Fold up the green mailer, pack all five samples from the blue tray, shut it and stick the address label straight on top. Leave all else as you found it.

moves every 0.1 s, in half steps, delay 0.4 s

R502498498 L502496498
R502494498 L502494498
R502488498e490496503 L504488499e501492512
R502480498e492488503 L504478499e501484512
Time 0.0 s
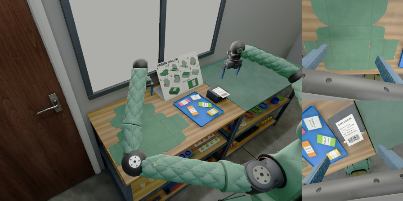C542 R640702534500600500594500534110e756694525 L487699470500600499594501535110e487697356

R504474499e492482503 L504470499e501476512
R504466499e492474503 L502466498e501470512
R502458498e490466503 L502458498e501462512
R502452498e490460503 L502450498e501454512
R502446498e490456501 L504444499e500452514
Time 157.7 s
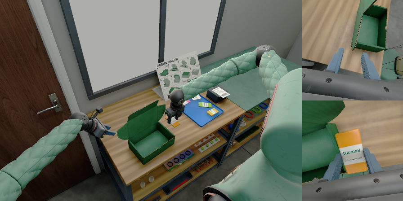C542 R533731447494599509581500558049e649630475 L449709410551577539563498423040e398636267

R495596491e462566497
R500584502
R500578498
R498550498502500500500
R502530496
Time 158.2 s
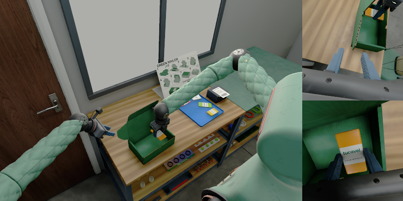C542 R514743431494600507577500563049e623638476 L449710410551577539563498423040e399637267

hold
R504506499
hold
hold
R504506499500500500514
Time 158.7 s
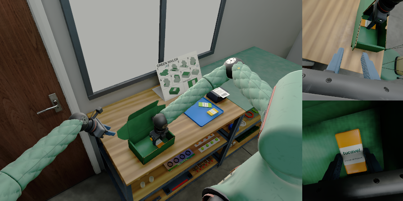C542 R513760431493599508577500564049e618648475 L449709410551577539563498423040e398636267

R504506499500500500511
hold
hold
R504496500
R506466503e502480502
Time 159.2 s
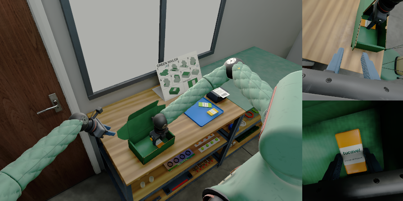C542 R513760431493599508577500564053e618649475 L449709410551577540563498423040e398636267

R508430503e508458503
R512400501e522442505
R520386504500504500500e532440502 Le498502514
R538394523500514500500e556450503
R557414543500524500500e578458502
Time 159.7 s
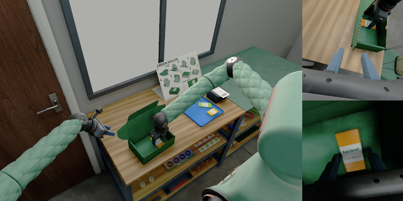C542 R514756432493599508577500564060e619647475 L449709410551577539563498423040e398637267

R577450562500536500500e593474499
R586482573500544500500e595494496
R586496585500548500500e592508491
R582500589500550500500e588512489
R573496592500550500500e574506487
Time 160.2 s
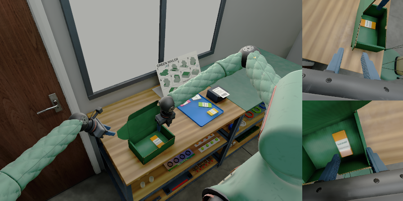C542 R523731438494599509585501553060e634631476 L449709410551577540563498423040e398636267

R565496595500550498500e560506489
R552502599500550498500e537512492
R547508609500552500500e523508495
R543512610500550500500 Le500510516
R537510609502550500500e506514499
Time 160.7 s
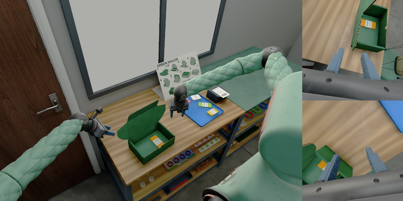C542 R545730462498599510600501509060e661631473 L449709410551577540563498423040e398637267

R541514610502550500500e502516500
R541508606502548500500e492510503
R539516608502548500500e481512506
R533518607502548500500
R530518604500548500500
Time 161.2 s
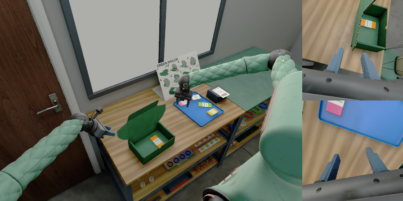C542 R556733492504599509592500460060e672634470 L449709410551577539563498423040e398636267

R527520592500542500500
R518514555502526500500
R504500515
hold
hold
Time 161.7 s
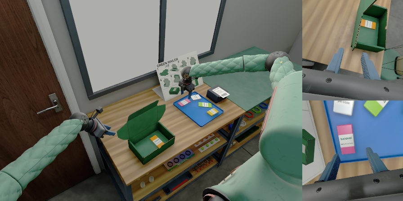C542 R565738522508600506565500424060e671636471 L449709410551577539563498423040e399636267

hold
hold
R500500500
R498500500
hold
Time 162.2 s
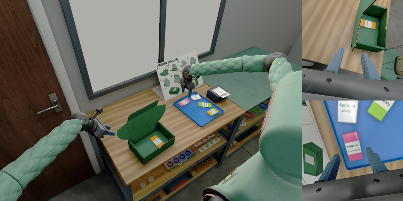C542 R567740526508599507559501419060e670638471 L450709410551577540563498423040e398636267

hold
hold
R502532496e467518508
R502566496e463528510
R500574496
R502562498
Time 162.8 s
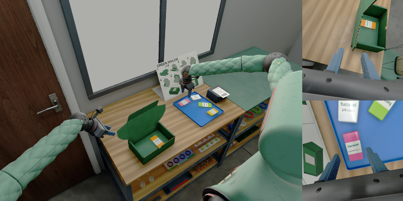C542 R566740526508599507559501419060e669638471 L450709410551577539563498423040e398636267

R502540498
R500522496
R500514498
R502514498
R504508499
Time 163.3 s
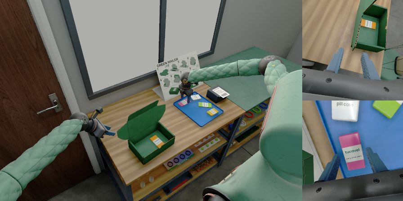C542 R566755526508599506559500419060e665644472 L449709410551577539563498423040e398636267

hold
hold
R500496498
hold
hold
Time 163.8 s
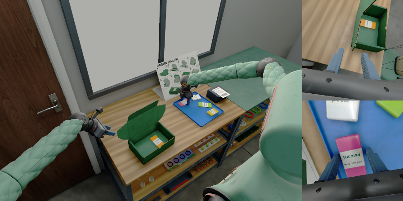C542 R567760526508599507559501419060e664647472 L450709410551577539563498423040e398636267

R502496498
R502494498
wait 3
R502498498500500500460
R502498498500500500460
R500496498500500500460
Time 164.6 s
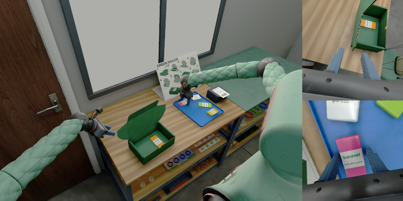C542 R567760526508599507559501419060e664647472 L450709410551577539563498423040e398636267

R500496498500500500460
R500496498500500500490
R502496498500500500490
R502496498500500500490
hold
R499480496
R495450489500498500500e487482504
R491420479500492500500e498466502
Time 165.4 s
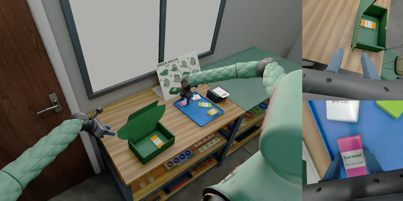C542 R567760526508599506559500419049e664647472 L450709410551577539563498423040e398636267

R482398468500488500500e500464502
R484412470500488498500e496474501
R492458483e485492504 Le500514516
hold
R500500500
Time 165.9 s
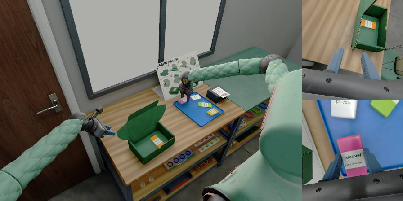C542 R565748523508599507562501422049e667642472 L450709410551577539563498423040e398636267

hold
hold
hold
R502496496
R502496496
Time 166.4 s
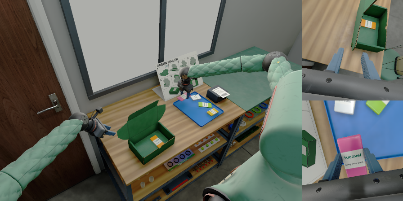C542 R563740521508599507566500424049e668637471 L449709410551577539563498423040e398637267

hold
hold
R486484452500482502500
R471470406500464502500e500492500
R464464383500456500500e488482503
R462470381500456500500
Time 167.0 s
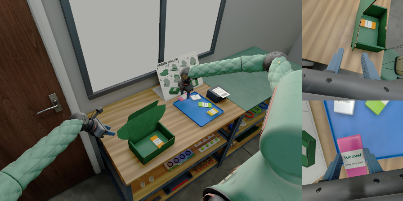C542 R563740520508599507566500424049e669637471 L450709410551577539563498423040e398637267

R464480379500456498500
R466484383498456500500e469492508
R466492383498456500500
R464494385498456500500
R454496382500454500500e442504513
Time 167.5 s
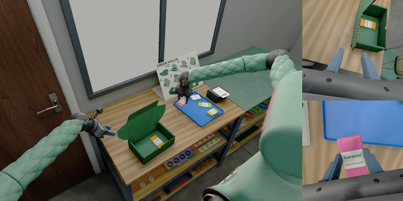C542 R556734497505599510585501448049e670634471 L450709410551577539563498423040e398637267

R441490390500456500500e421496517 Le502506516
R430488395498458500500e407498517
R423488404498458500500e399496516
R416498411500458500500e388504512 Le500508514
R411498423500460502500e384504506
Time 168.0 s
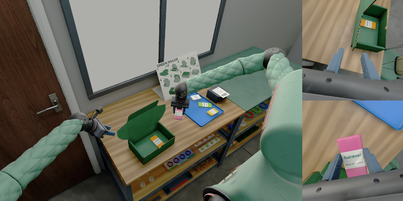C542 R545732465501599511599501488049e662632473 L450709410551577539563498423040e398637267

R404498426500460502500e381506502
R402494430500460500500e376508495
R404498428500460500500e374512489
R410504431500462502500e389512486
R427526441500470502500e401526484
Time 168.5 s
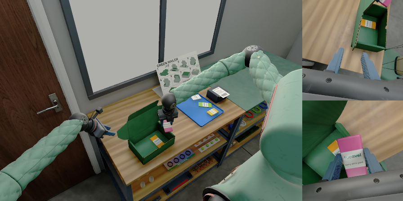C542 R523731440497599510596500528049e635631476 L449709410551577539563498423040e398637267

R451556452500478502500e419544484
R475578471500488502500
R492584487
R503586494e479562493
R502574496500500500500e475550491
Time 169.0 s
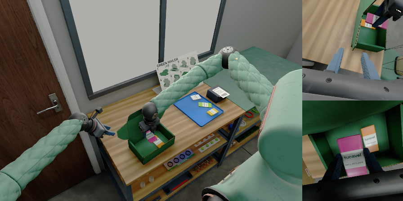C542 R498733422494599509580500559049e604632473 L449709410551577540563498423040e398636267

R500550496
R500528498
R502512498
hold
hold
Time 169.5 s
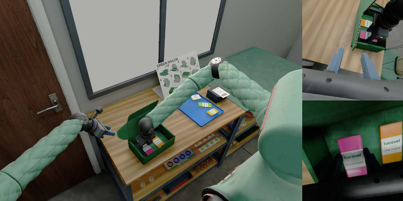C542 R494756417493599508577500564049e595646470 L449709410551577539563498423040e398636267

hold
hold
hold
R502498500
R502498502
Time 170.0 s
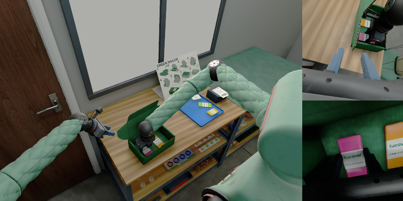C542 R493760417493599508577500564049e594649470 L449709410551577540563498423040e398636267

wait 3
R504498500500500500515
R502498500500500500511
R502496498
R502496498
R504478500
R508442501e509470505
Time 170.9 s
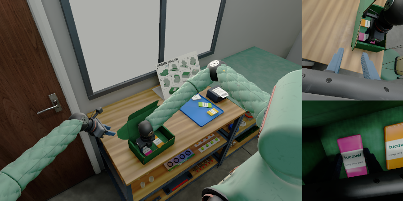C542 R493760417493599508577500564049e595649470 L449709410551577540563498423040e398636267

R512406503e519448508
R515386506e525438507 Le500506516
R534390518500496500500e549438512
R563412542500492500500e583450516
R584446559500488500500e605470517
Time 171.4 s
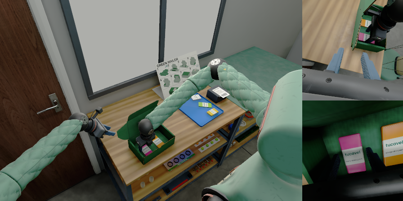C542 R494754417493599508577500564060e596646471 L449709410551577539563498423040e398636267

R594474572500486500500e615482514
R599494579498484500500e620496509
R601500581500484498500e617502502
R599500579500486498500e613502496
R601498579500486500500e618498490
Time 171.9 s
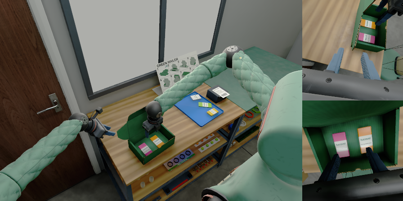C542 R506730426492599508573500568060e616630475 L449709410551577540563498423040e398637267

R599498583500484500500e613500486
R596502584500482498500e601506482
R596506588500482500500e600512476
R594506590500482500500e594514473
R592506592500482500500e580512473
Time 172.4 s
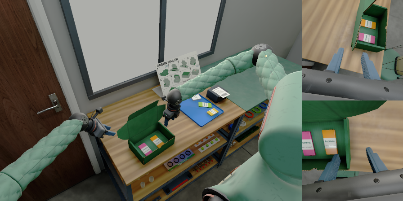C542 R533729448491599506563501578060e652628474 L449709410551577540563498423040e398637267

R586502589502482500500e570508474
R588506589502480498500e561512475
R586512585500480498500e551512478
R586512585500480500500e547514478
R594512590502480500500e547514476
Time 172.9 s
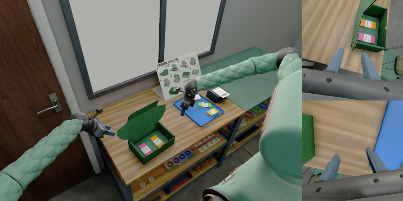C542 R558731473490599504548501588060e681629467 L449709410551577540563498423040e398637267

R596512588502480500500e539514479
R587510581500482500500e524510487
R581518576500482498500e515512492
R579522576502482498500e506514497
R563518558502486500500e498510502
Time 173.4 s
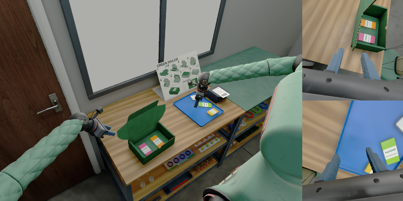C542 R583735498489599502530501595060e701633458 L450709410551577539563498423040e398637267

R527506525e489500507
Re482502512
hold
hold
hold
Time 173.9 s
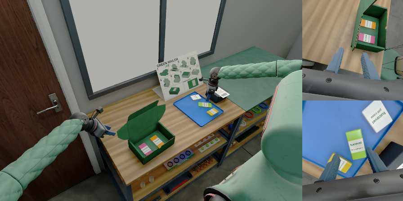C542 R605740519489599500514501599060e708636453 L450709410551577539563498423040e398637267

hold
hold
R497494496
hold
hold
hold
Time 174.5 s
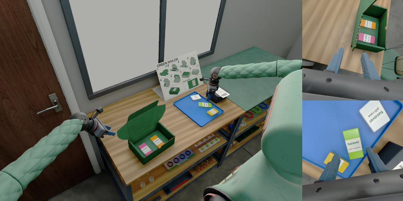C542 R605741520489599501514501599060e709636453 L450709410551577539563498423040e398637267

R500532498500500500507
R502566498
R502572498
R500556500
R498540500e465510522
